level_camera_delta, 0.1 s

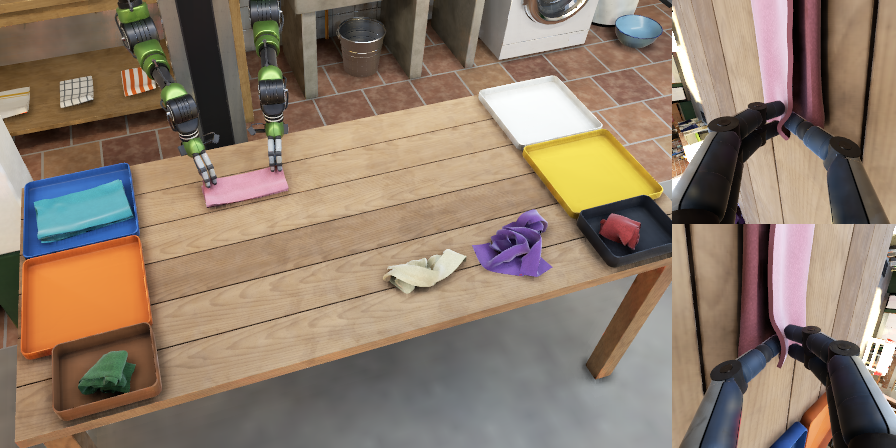R -397 1346 1393, 39 70 -60, 38 -71 -59, 1, tips 0 -8 147, 12 9 147, -12 11 148. L -194 1347 1460, 3 71 -71, -3 71 71, 0, tips 0 7 145, 12 -8 147, -12 -7 147. Base. Camera 1393, 0 74 67, 100 0 0

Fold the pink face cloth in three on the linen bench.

R498500509500500500499t500513494i500491496m500490496 L497502508t500493497i500506498m500506497 B500500500
